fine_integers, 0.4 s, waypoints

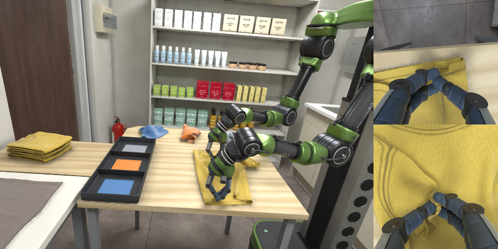R 579 10 27, 0 0 -100, -99 -13 0, 0, tips 0 -6 146, 12 5 148, -12 6 147. L 611 300 28, 0 -1 -100, 98 -18 0, 0, tips 0 4 145, 12 -3 148, -12 0 145. Base. Camera 776 966 534, -5 -94 -34, -100 2 8
57908,964,2743,-23567,20770,-20,0,0,-609,14552,1151,520,14799,-1152,621,14709,61062,30025,2840,24111,20058,-28,0,0,355,14482,1151,-323,14778,-1152,26,14527,0,0,0

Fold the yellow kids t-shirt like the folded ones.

57685,1050,2701,-23568,20767,-12,40,0,1728,13137,1152,-1606,13609,-1151,-1273,13710,60945,30140,2559,24112,20064,-27,0,0,-1780,13137,1152,1766,13595,-1151,1423,13731,-25,1,0
